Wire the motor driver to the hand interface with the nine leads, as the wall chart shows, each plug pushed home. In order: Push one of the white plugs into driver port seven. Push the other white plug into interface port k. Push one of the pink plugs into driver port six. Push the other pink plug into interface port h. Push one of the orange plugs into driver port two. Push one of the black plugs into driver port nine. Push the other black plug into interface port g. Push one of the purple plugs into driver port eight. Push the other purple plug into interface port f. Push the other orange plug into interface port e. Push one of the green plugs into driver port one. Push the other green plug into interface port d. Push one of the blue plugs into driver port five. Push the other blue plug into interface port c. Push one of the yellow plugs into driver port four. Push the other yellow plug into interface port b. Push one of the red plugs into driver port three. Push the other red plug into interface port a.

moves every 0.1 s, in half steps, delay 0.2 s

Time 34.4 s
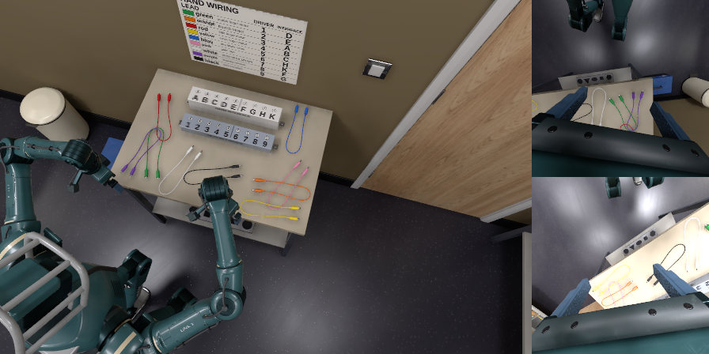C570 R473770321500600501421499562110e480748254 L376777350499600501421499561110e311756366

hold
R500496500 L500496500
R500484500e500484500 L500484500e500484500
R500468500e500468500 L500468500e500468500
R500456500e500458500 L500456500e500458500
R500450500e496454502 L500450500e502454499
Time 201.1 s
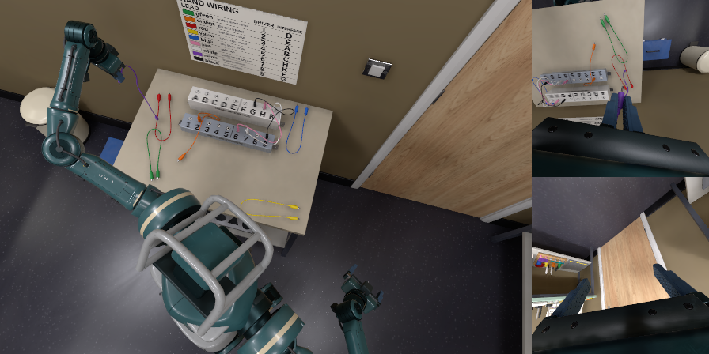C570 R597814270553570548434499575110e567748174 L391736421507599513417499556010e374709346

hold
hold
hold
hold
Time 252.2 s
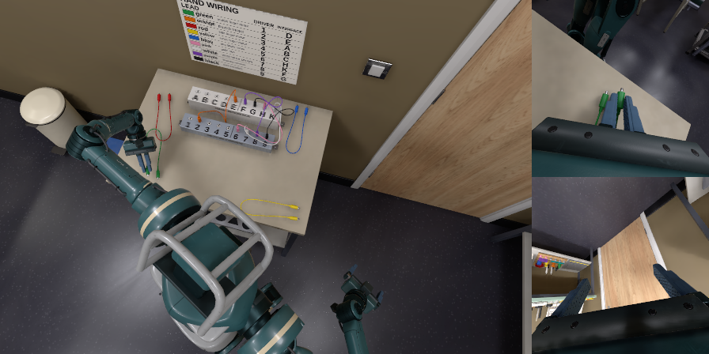C570 R597814270553570548434499575110e567748174 L392822377511573433401500483012e376731362

L494438531510510501500
L495442537510510501500
L494444542513512502500
L494444542514512501500
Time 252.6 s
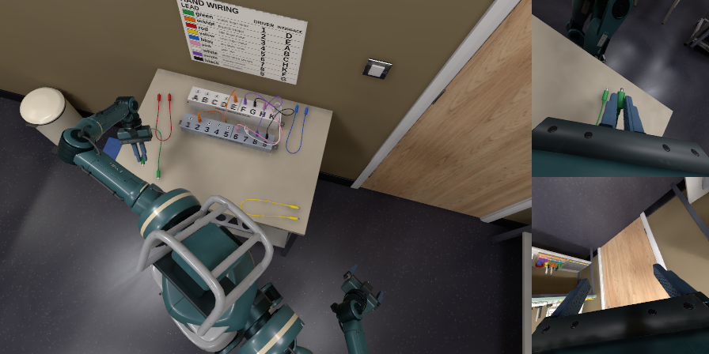C570 R597814270553570548434499575110e567748174 L391808383507578438401500489012e373725356

L495444541514512501500
L495446541514512501500
L497446545516512500500
L498448547516512500500
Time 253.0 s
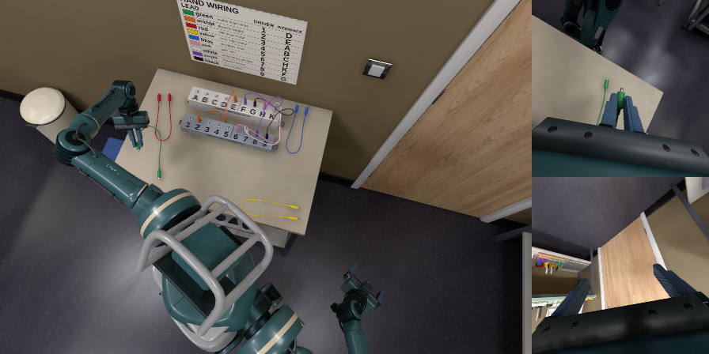C570 R597814270553570548434499575110e567748174 L390796392501585447400499498012e373722354

L497450549518512499500
L497452549520512498500
L499450548520514498500
L502448545520514498500e508482502
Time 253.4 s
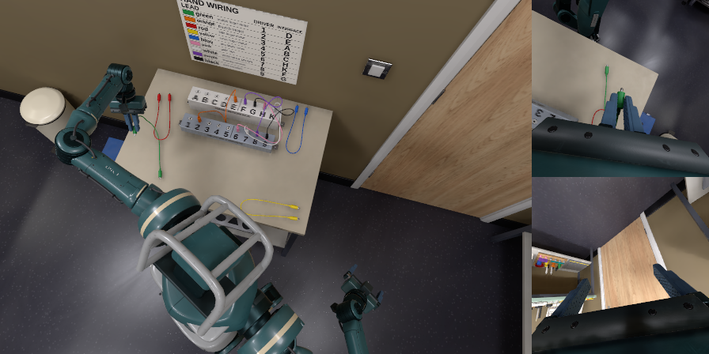C570 R597814270553570548434499575110e567748174 L389784403497591459400499507012e373721354

L503444542521512497500
L505442538523512496500
L507438533527512494500
L507436530527512494500
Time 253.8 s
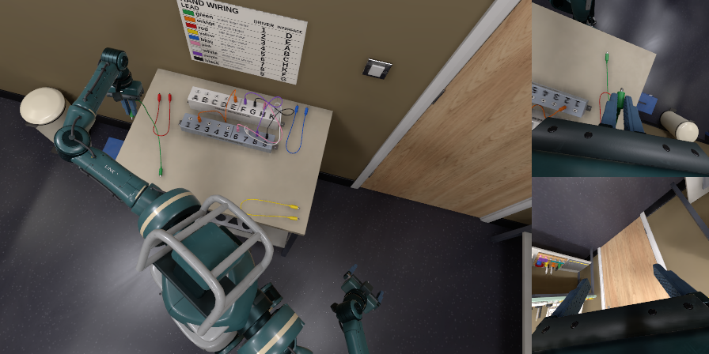C570 R597814270553570548434499575110e567748174 L390772413495596474401499517012e375718355

L508434527527512494500
L509434525528512494500e496484480
L505432522527512492500
L505430518526512493500
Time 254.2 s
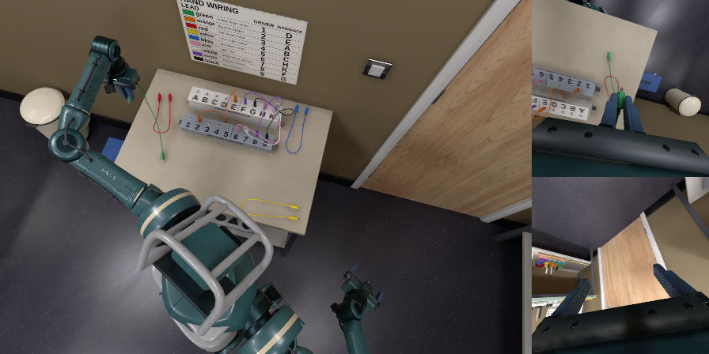C570 R597814270553570548434499575110e567748174 L391757419497600495403499526012e374716352

L504432511521512493500
L503430505519510494500
L507432496515508494500
L510432490513508495500e503480485
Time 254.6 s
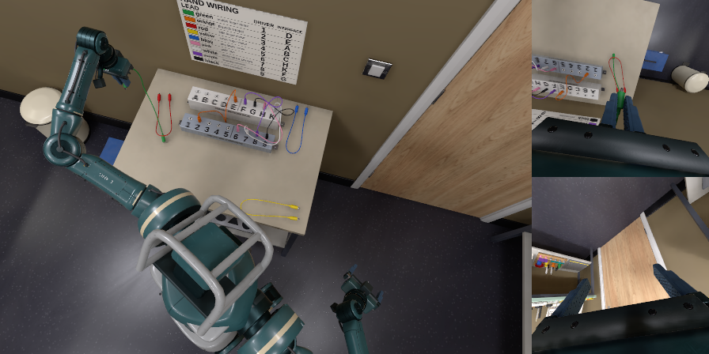C570 R597814270553570548434499575110e567748174 L392742423503599513406498534012e373713348

L512434484511508494500
L513440482507506496500
L507464487504504498500
hold
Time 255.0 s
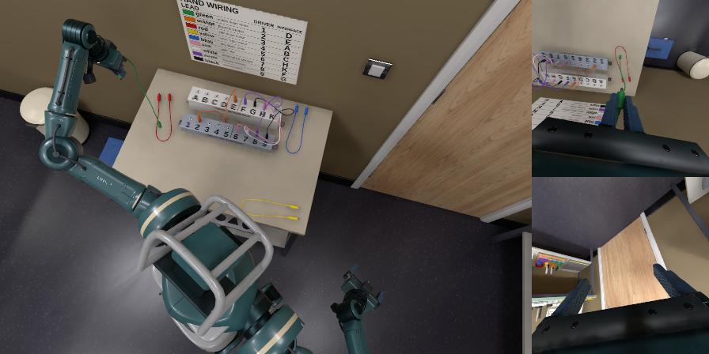C570 R597814270553570548434499575110e567748174 L395727420508597522408499540012e373709345

hold
hold
hold
hold
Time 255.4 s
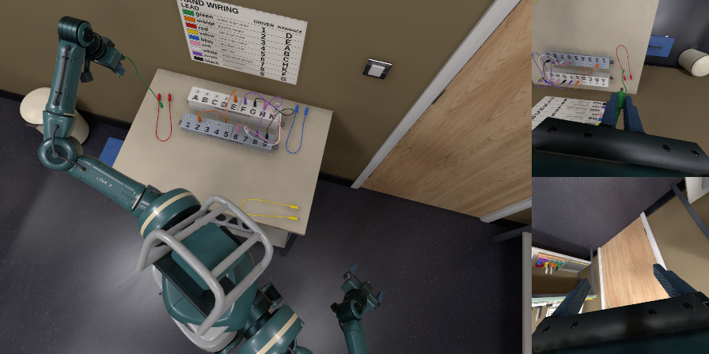C570 R597814270553570548434499575110e567748174 L395724419509597523409499541012e374708344

hold
hold
hold
hold
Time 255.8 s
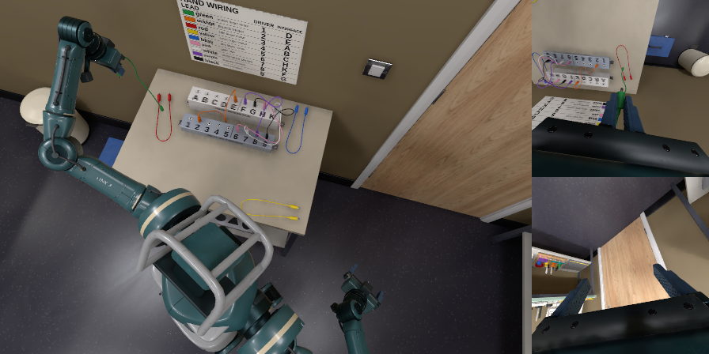C570 R597814270553570548434499575110e567748174 L395724419509597523409499541012e374708344

hold
hold
hold
hold
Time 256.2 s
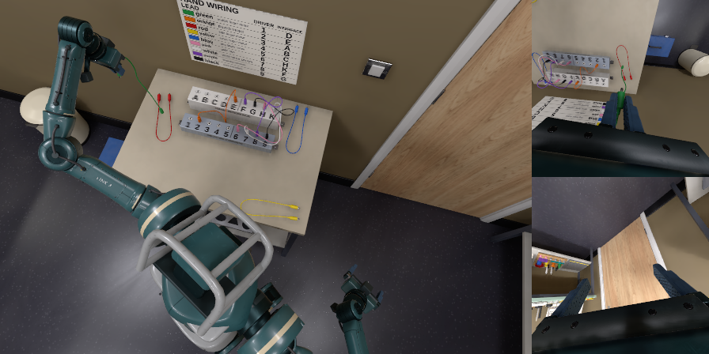C570 R597814270553570548434499575110e567748174 L395724419509597523409499541012e374708344

hold
hold
hold
hold
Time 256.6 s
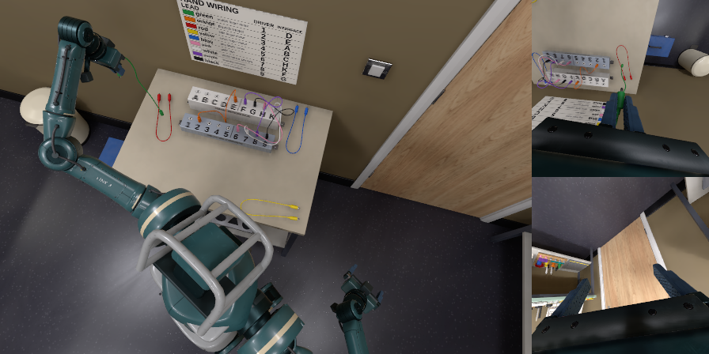C570 R597814270553570548434499575110e567748174 L395724419509597523409499541012e374708344

hold
hold
hold
hold
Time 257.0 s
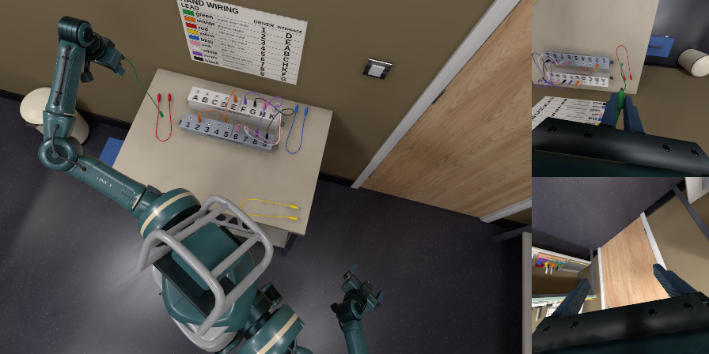C570 R597814270553570548434499575110e567748174 L395724419509597523409499541012e374708344

hold
hold
hold
hold
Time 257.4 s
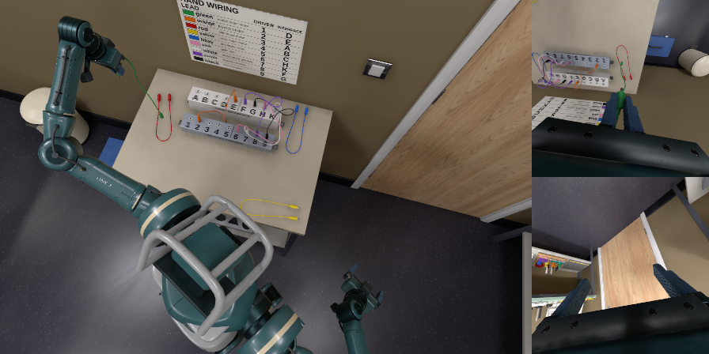C570 R597814270553570548434499575110e567748174 L395724419509597523409499541012e374708344

hold
hold
hold
hold
